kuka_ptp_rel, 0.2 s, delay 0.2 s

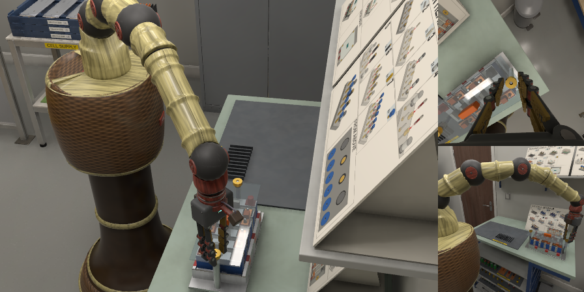R joints 54 60 14 45 0 61 163, 508 -655 146, 0 0 -100, -60 -80 0, 33. Torso joints 407. Base. Camera 707 -1544 1136, -16 79 -59, 99 16 -4

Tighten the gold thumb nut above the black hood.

PTP_REL {A1 0.02, A2 0.22, A3 -0.09, A4 -0.16, A5 -0.01, A6 0.06, A7 -6.24}
GRIP(34.7)
